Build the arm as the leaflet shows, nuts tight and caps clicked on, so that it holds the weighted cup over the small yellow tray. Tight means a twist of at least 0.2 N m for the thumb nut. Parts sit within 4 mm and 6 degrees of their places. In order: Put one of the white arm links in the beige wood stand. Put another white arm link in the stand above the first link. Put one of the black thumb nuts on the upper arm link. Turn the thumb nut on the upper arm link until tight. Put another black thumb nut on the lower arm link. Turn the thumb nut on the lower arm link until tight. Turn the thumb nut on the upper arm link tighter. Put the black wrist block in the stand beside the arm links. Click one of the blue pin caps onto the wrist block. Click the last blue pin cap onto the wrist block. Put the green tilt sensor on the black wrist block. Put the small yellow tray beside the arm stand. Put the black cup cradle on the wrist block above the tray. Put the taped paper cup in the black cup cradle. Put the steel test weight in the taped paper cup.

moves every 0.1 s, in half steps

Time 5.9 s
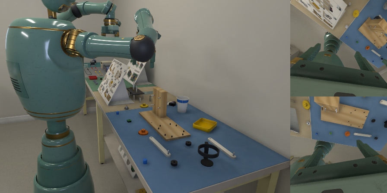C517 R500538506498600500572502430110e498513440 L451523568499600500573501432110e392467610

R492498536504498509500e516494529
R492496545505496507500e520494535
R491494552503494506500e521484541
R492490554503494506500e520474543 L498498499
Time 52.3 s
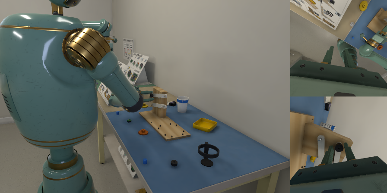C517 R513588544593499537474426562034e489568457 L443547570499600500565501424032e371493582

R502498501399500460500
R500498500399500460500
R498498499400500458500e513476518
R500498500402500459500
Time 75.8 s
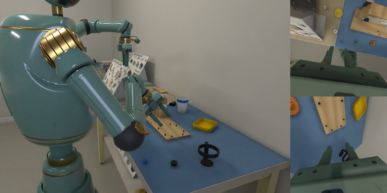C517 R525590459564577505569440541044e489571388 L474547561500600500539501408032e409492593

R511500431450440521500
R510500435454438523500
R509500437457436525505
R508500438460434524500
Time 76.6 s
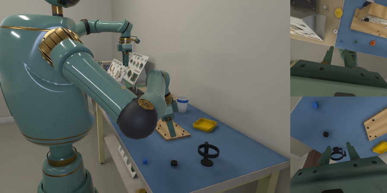C517 R528591432530595503495499600049e495546361 L474547560500600500539501408032e409492593

R507506449478426525503e490478472
R504514454482426525500e492484480
R504520459485426524495e493492487
R501528469491434522500
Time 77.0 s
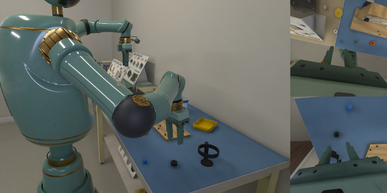C517 R529595422510599502442505582046e493542356 L474547560500600500539501408032e409493593

R501530480495444518500
R499528488495460513500
R498522495498474508500
R498512499
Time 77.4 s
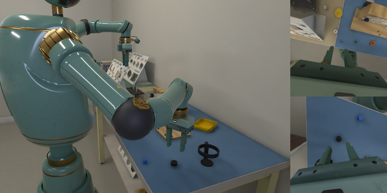C517 R529600420501600501422500563046e493544357 L474547561500600500539501408032e409493593

R498504499500496500500
hold
hold
R500500500
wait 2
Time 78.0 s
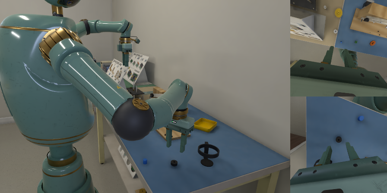C517 R529601420501600501422500563046e493544357 L474547560500600500539501408032e409493593

R500526500
R499552502
R499562502
R498560499500500500500
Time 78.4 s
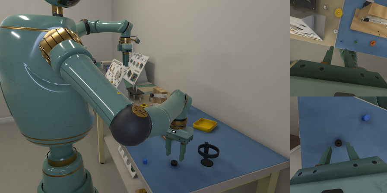C517 R529612420500600501422500563046e491549359 L474547560500600500539501408032e409493593

R499548497
R500532500
R500516500
R500506500
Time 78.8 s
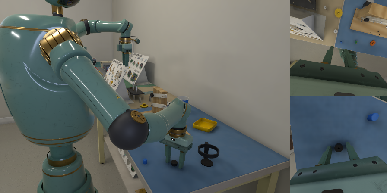C517 R529618420500600501422500563046e490552360 L474547561500600500539501408032e409493593

hold
hold
R500500500500500500473
hold
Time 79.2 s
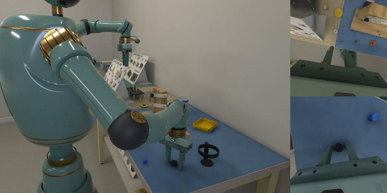C517 R529618420500600501422500563028e490552361 L474547561500600500539501408032e409493593

hold
R498498499
hold
R500498500500500500493
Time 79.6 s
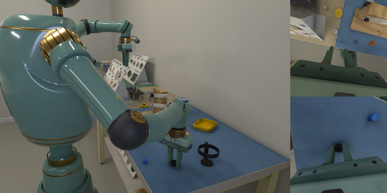C517 R529618420501600501422500563024e490552360 L474547560500600500539501408032e409493593

R500500500500500500504
hold
hold
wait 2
R499470502
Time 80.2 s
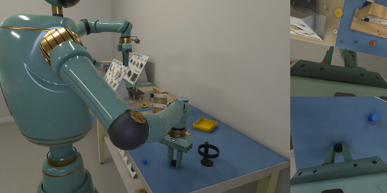C517 R529618420500600501422500563024e490552360 L474547560500600500539501408032e409493593

R498440504
R497412510
R492400523
R482424547500498500500
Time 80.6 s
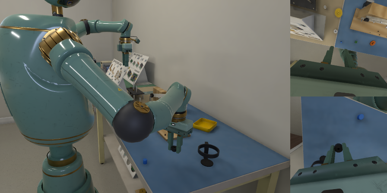C517 R528601423501600501422500563024e494545359 L474547560500600501539501408032e409493593

R473460565503496499500
R475482559
R483492541
R491498520501500498500
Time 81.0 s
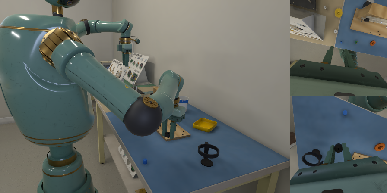C517 R523595434502600502421500561024e499546366 L474547561500600500539501408032e409493593

hold
hold
hold
B500502498
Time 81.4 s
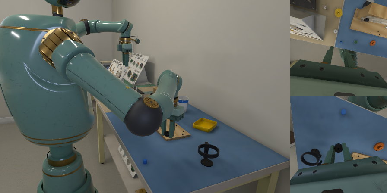C517 R523595435502600502421500561024e499546366 L474547560500600500539501408032e409493593

B499508492
R499498502 B497517483
B496526475
B495533468
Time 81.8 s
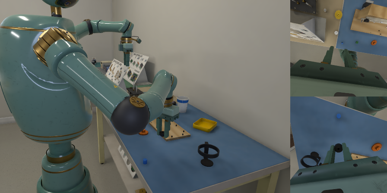C517 R517595436503600502425500566024e491546368 L476547564500600501533501406032e412493599

B494539462
B494544458
B494546455
B494547454
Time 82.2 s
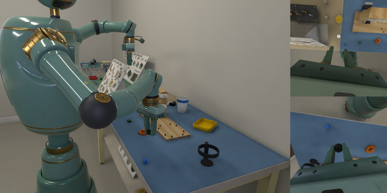C517 R504595439503600502434501575024e470546375 L480547572500600501521501402032e421493614

B494545456
B494542459
B495537465
B496531471
